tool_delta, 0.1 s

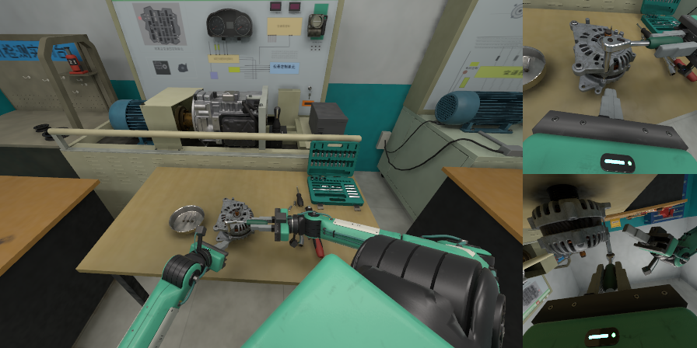R -25 582 456, -100 5 7, -7 0 -100, 21. L -131 636 405, 35 57 74, 90 0 -43, 0. Camera 734, 0 62 79, 100 0 0

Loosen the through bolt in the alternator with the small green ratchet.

R501527502532501502479 L500501500
